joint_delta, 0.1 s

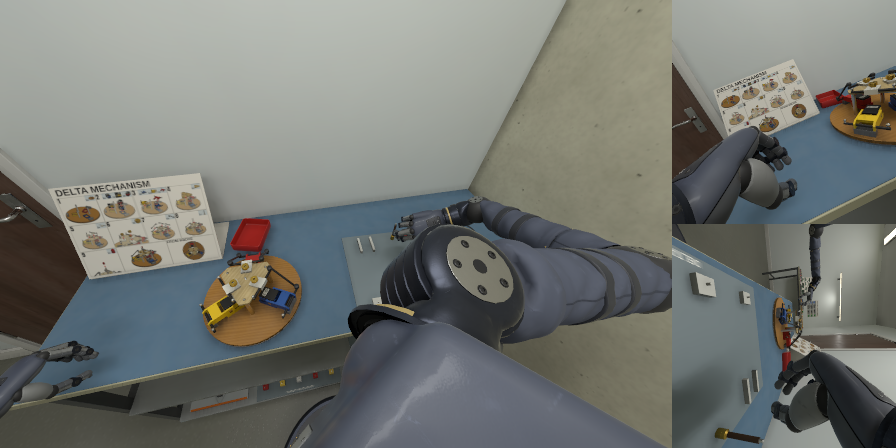R joints 106 140 -123 90 145 -65 -156, 198 -591 123, 70 -17 -70, 36 92 13, 16, tips 15 31 124, 24 62 125, 6 62 125, -10 40 66, -21 39 60. L joints 36 31 -32 73 91 -55 -39, 612 143 101, -1 -47 -88, -68 65 -34, 20, tips 15 -30 124, 21 -64 126, 4 -64 125, -12 -65 122, -27 -67 110. Torso joints 802. Base. Head -55 46. Camera 96 -66 665, 40 -58 -72, -82 -57 0

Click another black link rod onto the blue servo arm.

R537508518407492449499501t500500500i500500500m499500500r500500500l501500500 L500500500499500500499499t500500500i500500500m500500500r500499500l500499500 B500500500
